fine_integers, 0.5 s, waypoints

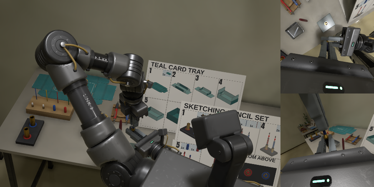R 369 374 922, 32 95 0, 95 -32 -1, 10. L 366 362 972, 11 -6 -99, -47 -88 0, 6. Base. Camera -545 -5 1950, 71 28 -65, 43 -90 9
36889,37427,92222,-14491,-10341,-14314,985,36637,36224,97225,30128,-7612,1884,610,0,0,0

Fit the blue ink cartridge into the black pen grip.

36883,37508,92418,-14461,-10315,-14319,636,36604,36320,96331,30150,-7690,1908,407,-35,0,3
